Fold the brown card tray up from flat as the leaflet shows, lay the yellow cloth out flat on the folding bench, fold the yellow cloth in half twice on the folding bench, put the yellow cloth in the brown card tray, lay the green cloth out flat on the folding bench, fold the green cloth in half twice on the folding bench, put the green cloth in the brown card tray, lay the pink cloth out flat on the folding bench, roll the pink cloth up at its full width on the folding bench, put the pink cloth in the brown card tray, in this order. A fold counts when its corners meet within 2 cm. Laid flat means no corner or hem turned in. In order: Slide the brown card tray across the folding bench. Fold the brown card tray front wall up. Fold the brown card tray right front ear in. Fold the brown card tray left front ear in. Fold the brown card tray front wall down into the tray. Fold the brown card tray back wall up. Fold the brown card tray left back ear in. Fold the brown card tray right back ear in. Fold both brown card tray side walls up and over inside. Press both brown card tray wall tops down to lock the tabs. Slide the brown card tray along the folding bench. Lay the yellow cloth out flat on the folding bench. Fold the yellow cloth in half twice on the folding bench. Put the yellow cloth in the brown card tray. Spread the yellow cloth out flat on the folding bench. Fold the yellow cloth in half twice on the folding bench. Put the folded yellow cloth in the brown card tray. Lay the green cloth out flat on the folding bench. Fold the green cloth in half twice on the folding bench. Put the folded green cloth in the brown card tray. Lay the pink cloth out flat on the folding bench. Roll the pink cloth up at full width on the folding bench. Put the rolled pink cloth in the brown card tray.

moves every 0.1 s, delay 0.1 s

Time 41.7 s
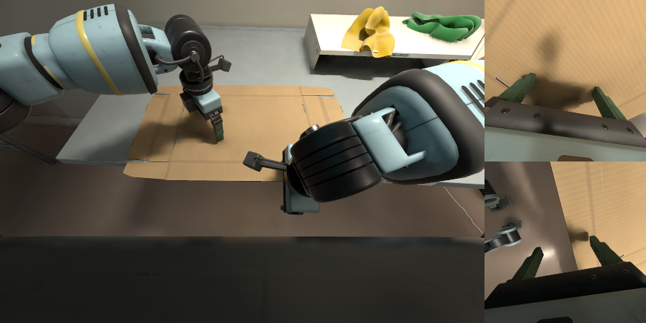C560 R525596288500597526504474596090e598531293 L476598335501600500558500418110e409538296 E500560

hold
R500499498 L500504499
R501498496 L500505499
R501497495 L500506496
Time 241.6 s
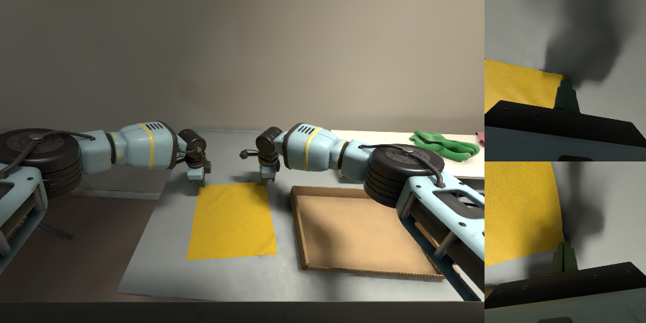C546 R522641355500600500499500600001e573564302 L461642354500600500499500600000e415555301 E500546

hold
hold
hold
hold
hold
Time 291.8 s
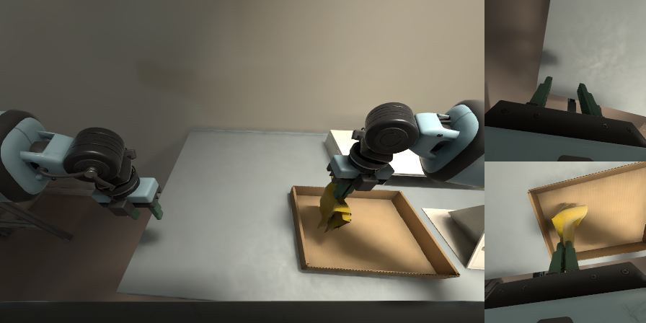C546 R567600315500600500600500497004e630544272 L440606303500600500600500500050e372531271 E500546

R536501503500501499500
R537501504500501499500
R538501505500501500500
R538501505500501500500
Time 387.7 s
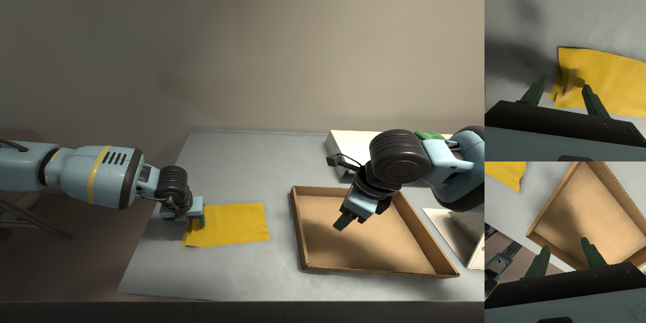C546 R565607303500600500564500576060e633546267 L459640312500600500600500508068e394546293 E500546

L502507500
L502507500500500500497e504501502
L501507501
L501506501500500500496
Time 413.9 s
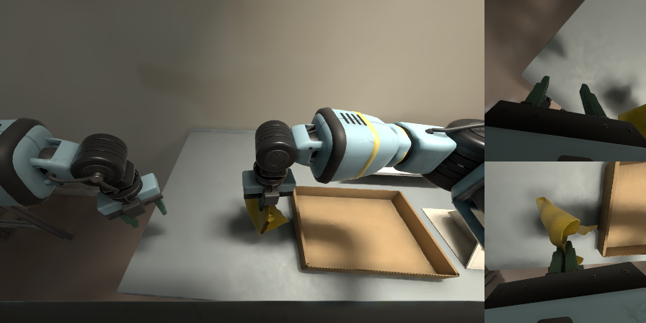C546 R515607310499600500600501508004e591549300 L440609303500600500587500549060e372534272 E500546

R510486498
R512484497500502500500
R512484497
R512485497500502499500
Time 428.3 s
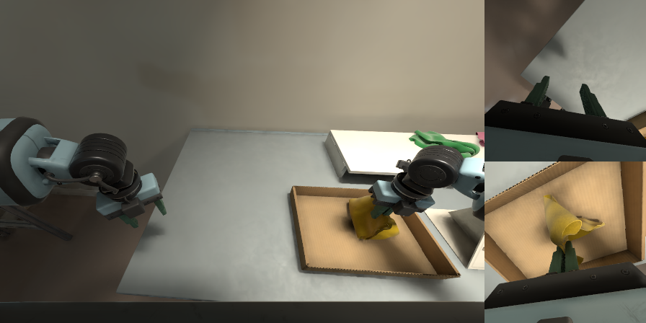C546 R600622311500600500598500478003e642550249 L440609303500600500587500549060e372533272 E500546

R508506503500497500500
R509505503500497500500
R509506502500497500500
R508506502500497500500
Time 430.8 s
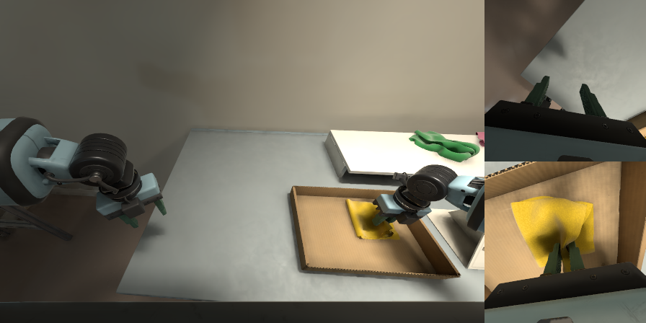C546 R613638313500600500600500492013e642553248 L440609303500600500587500549060e372533272 E500546

R508500500500500500525
R508500500
R508500500500500500514
R508500500
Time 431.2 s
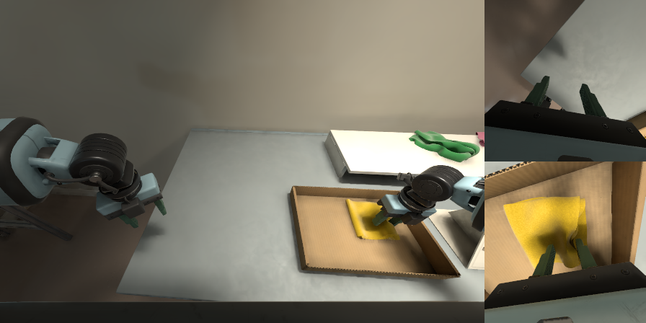C546 R616638313499600500600501492047e642553247 L440609303500600500587500549060e372533272 E500546

R508500499500500500514
R508501499
R507500500
R503495500
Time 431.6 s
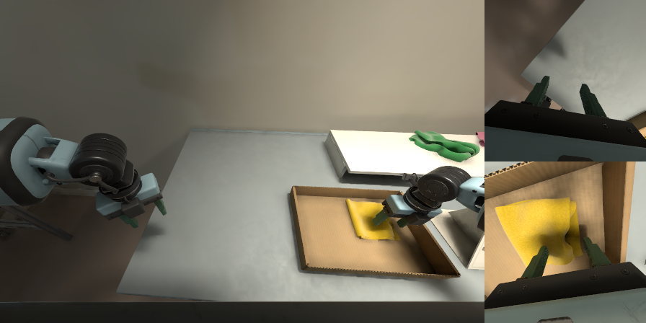C546 R620638312499600500600501492068e643553245 L440609303500600500587500549060e372533272 E500546

R500489500500500500505
R499486500
R498486500
R498487500
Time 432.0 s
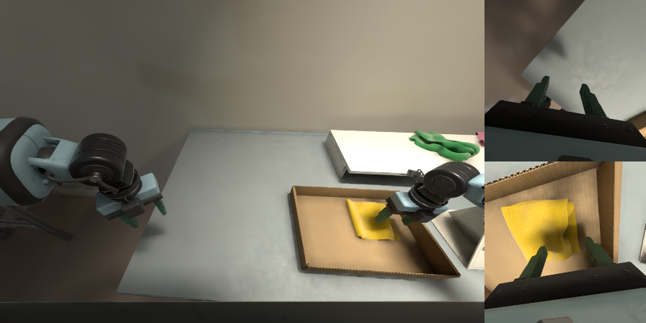C546 R620634312499600500600501492073e643552244 L440609303500600500587500549060e372533272 E500546

R499489501
R499493501
R499498501500500500505
R500500500
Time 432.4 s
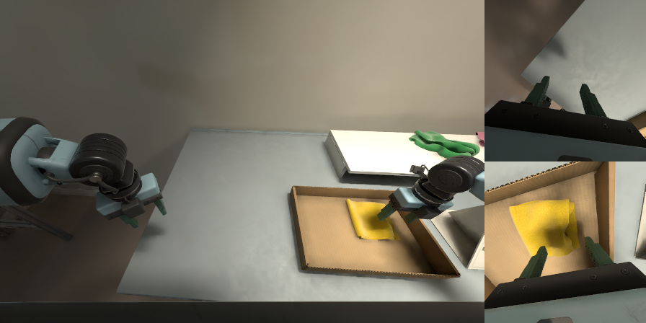C546 R619630313499600500600501492075e644551243 L440609303500600500587500550060e372533272 E500546

R500500500500500500497
R500500500
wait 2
R497503498500500500482
R494505496500500500467
R492505495
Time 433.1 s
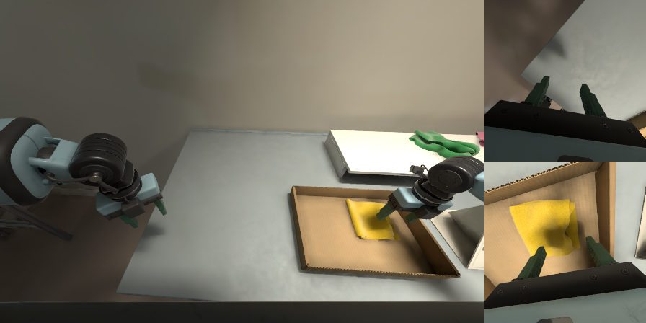C546 R619630312499600500600501492076e644551243 L440609303500600500587500549060e372533272 E500546

R492505495500500500469
R492506495
R493505495500500500482
R492505495
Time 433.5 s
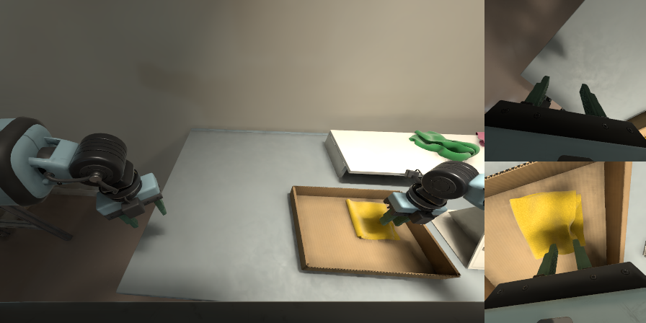C546 R616633310500600500600501492030e644552243 L440609303500600500587500549060e372533272 E500546

R492505496500500500483
R492506496
R493506496
R497508497
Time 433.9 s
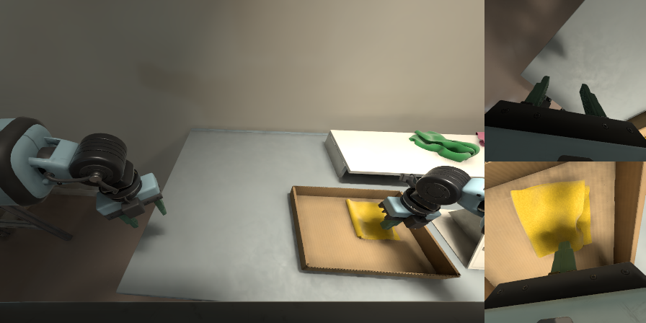C546 R612635308500600500600500492000e643553243 L440609303500600500587500549060e372533272 E500546

R502510498
R505511499
R505510500
R505507499
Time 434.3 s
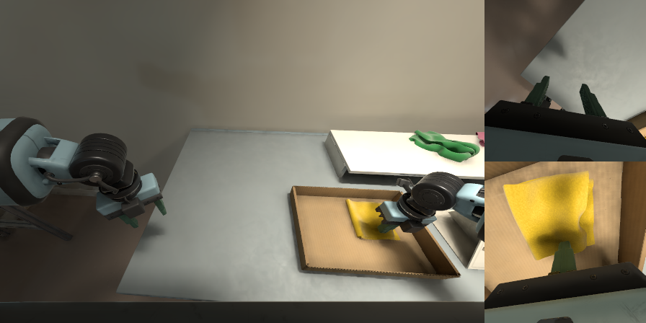C546 R612639307500600500600500492000e643554243 L440609303500600500587500549060e372533272 E500546

R505503499
R506502500
R506502500
R505502500
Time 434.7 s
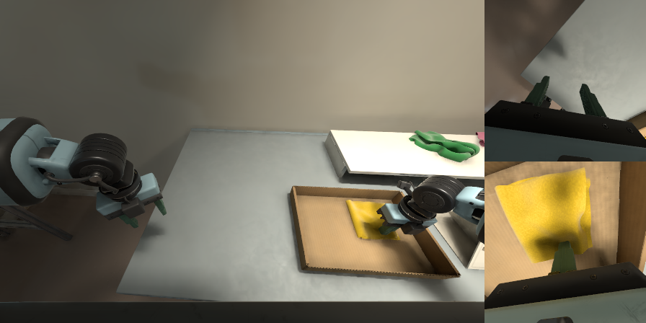C546 R615641307500600500600500492000e643554243 L440609303500600500587500549060e372533272 E500546

R505501500
R506500500
R506500500
R506500500
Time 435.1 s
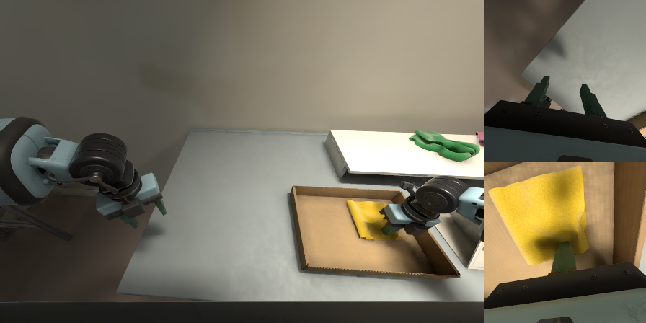C546 R617641307499600500600501492000e644554242 L440609303500600500587500549060e372533272 E500546

R506500500
R506500499
R506501499
R506501500
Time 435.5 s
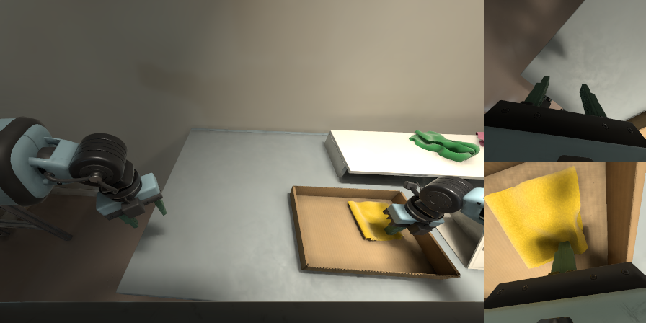C546 R619641307499600500600501492000e644554241 L440609303500600500587500549060e372533272 E500546

R506500500
R504493501
R501486502
R500482502
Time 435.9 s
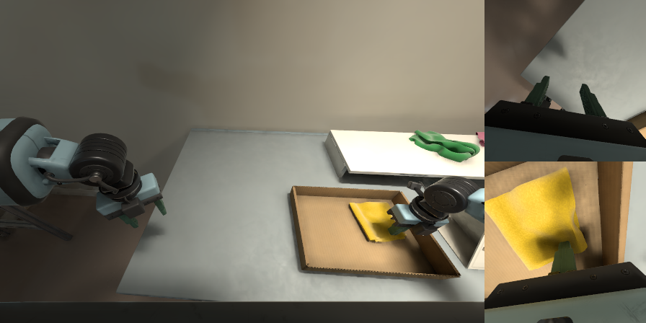C546 R622640307500600500600500492000e644553240 L440609303500600500587500549060e372533272 E500546

R500482502
R500482502
R500484501
R500490501
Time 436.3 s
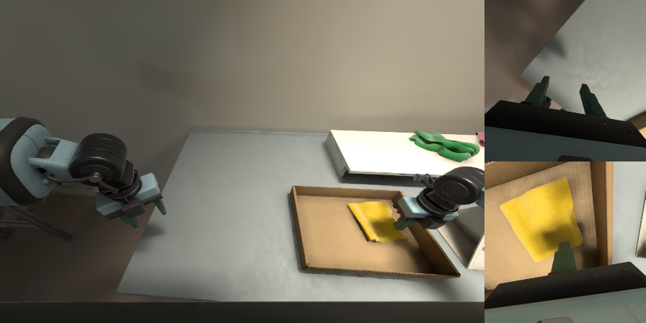C546 R622633308500600500600500492000e645551239 L440609303500600500587500549060e372533272 E500546

hold
hold
hold
R497487506501500500514
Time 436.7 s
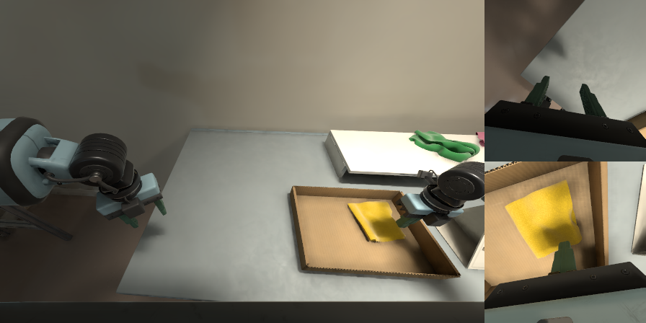C546 R622630308500600500600500492000e645551238 L440609303500600500587500549060e372533272 E500546

R495474512503500500512
R494470515504500500500
R494471514504500500506e499493505
R493472514503500500500
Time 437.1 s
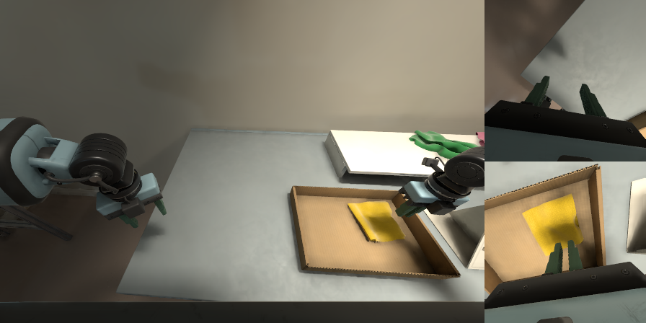C546 R620620313500600505600501492012e645550239 L440609303500600500587500549060e372533272 E500546

R493472513503500500508
R494473512503500500500
R496473513504500500506
R496473513504500500500
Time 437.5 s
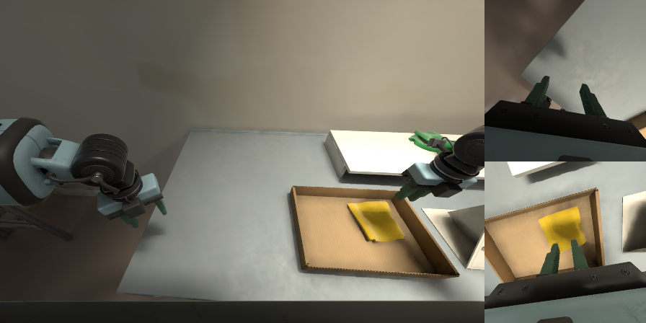C546 R617607319500599510600501493029e644548241 L440609303500600500587500549060e372533272 E500546

R494473515504500500505
R491478521504499500500
R487485526504499499504
R486487529504499499500e492494524
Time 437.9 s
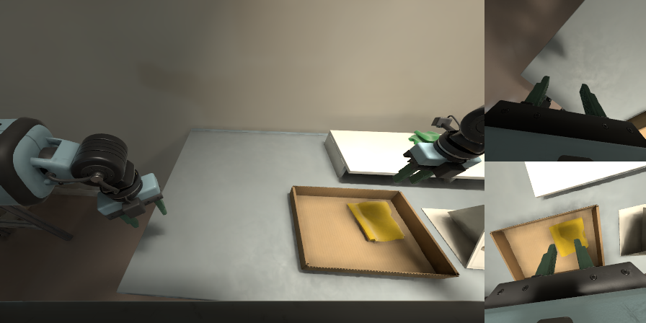C546 R614597327500599516600501493039e643546246 L440609304500600500587500549060e372533272 E500546

R486487530505499500504
R486487529505499500500
R486486529505499499505
R486487530505498499500
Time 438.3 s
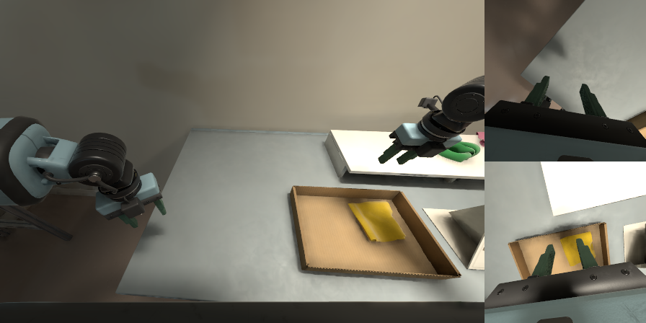C546 R607590340500597523600501495048e639544256 L440609303500600500587500550060e372533272 E500546

R486487529505498500504
R485487529504499500500
R484486530505499500504
R484487529505499499500
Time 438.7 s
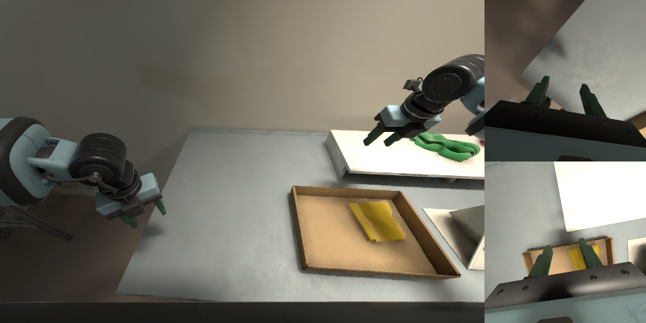C546 R601584353500596529600501497056e633542266 L440609303500600500587500549060e372533272 E500546

R485488528505499499504
R485487528505499500500e483492519
R487487526504499500500
R493492517503499500500
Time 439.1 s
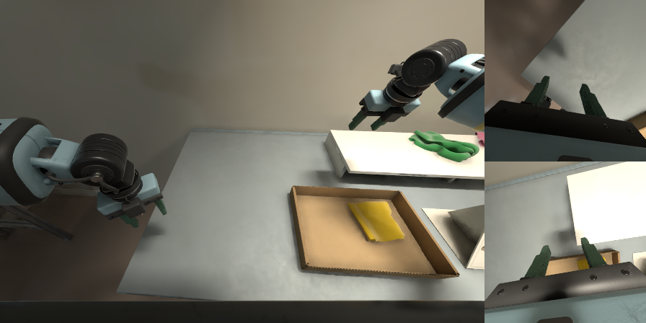C546 R594579366500593536600501499060e626541276 L440610304500600500587500549060e372534272 E500546

R498501505
hold
hold
hold
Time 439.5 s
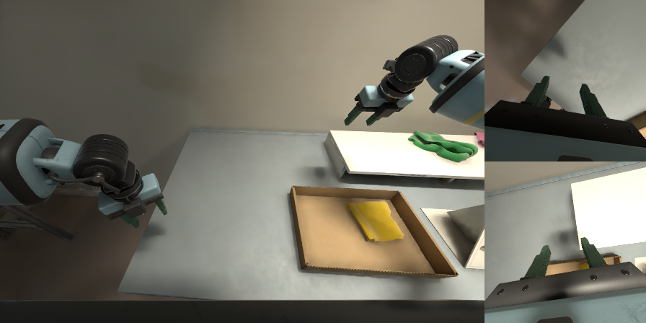C546 R593579369500593537600501500060e623540279 L440610304500600500587500549060e372533272 E500546

hold
hold
B500498500
B500494500
R501500500 B499491500
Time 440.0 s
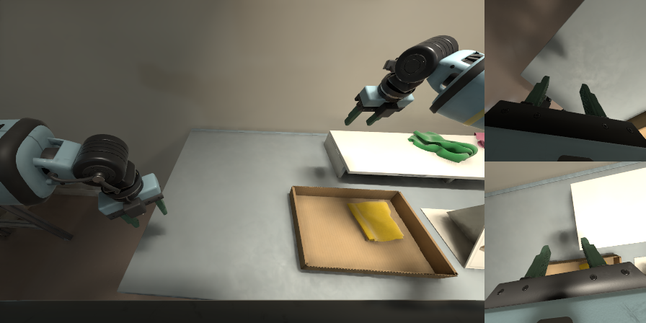C546 R593579369500593538600500500060e624540279 L440610304500600500587500549060e372533272 E500546

B499488500
B499485500
B499482500
B499480500
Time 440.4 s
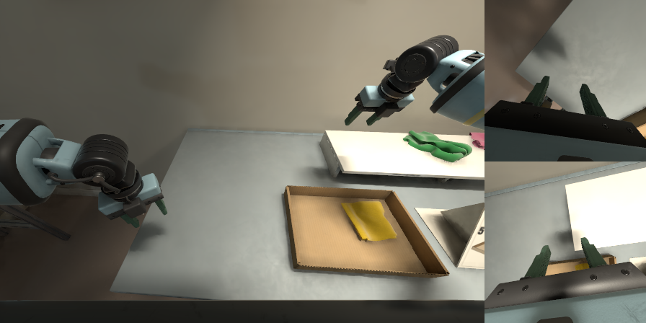C546 R593579369500593538600500500060e623540279 L440610304500600500587500549060e372533272 E500546

B499477500
B499475500
B499473500
B499471500
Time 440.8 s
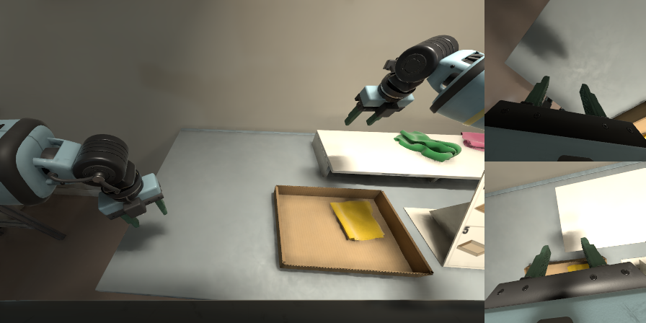C546 R593579369500593538600501500060e622540279 L440610304500600500587500549060e371533272 E500546

B499468501
B499467501
B498466500
B498464500
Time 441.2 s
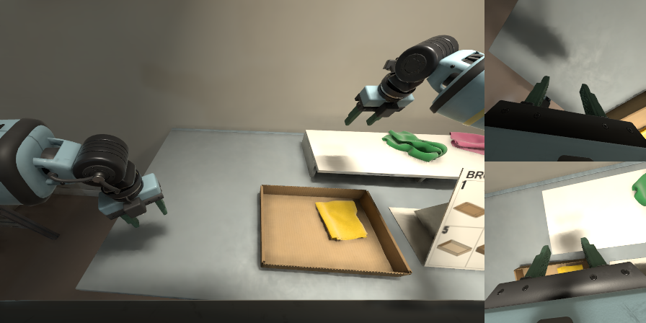C546 R593579369500593538600501500060e622540279 L439610304500600500587500549060e370533272 E500546

B498463500
B498462500
B498462500
B499462501
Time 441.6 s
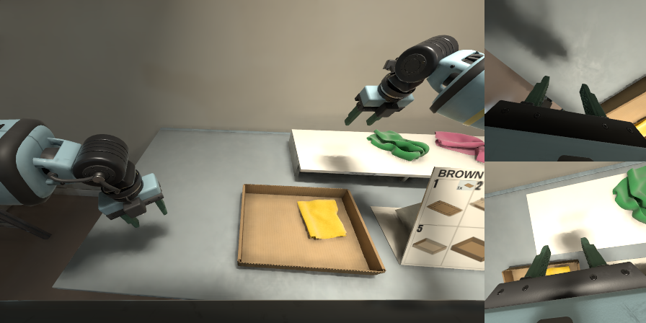C546 R593579369500593538600501500060e621540279 L439610304500600500587500549060e370533272 E500546

B499462501
B498462500
B498462500
B498462500
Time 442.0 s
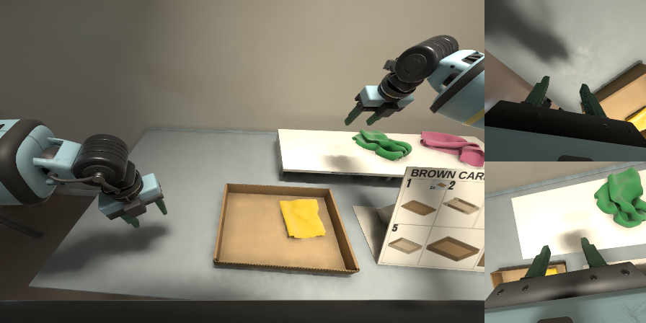C546 R593579369500593537600501500060e621540279 L440610304500600500587500549060e370533272 E500546

B498463500
B498464500
B498466500
B499467500
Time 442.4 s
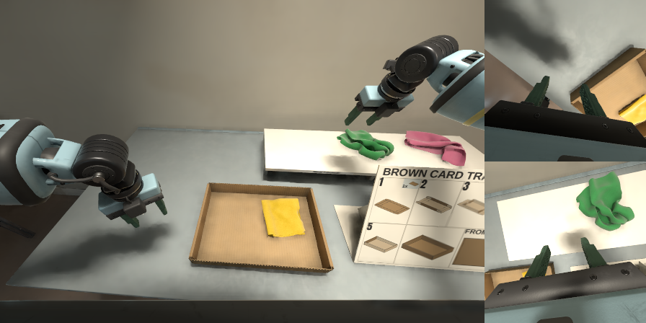C546 R593579369500593538600501500060e621540279 L439610304500600500587500550060e370533272 E500546

B499469500
B499471501
B499473501
B499475500
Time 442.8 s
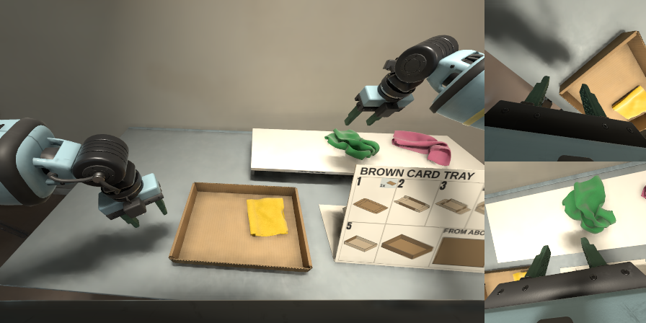C546 R593579369500593538600501500060e622540279 L439610304500600500587500550060e371533272 E500546

B499478500
B499481500
B499483500
B499486500
